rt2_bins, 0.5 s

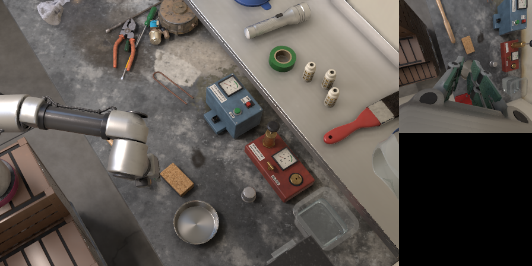R -138 -518 362, 16 -25 -95, -47 -87 15, 19. Camera -640 -344 1607, 38 -25 -89, -54 -84 1

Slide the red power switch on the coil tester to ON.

0 151 52 97 109 105 84 255
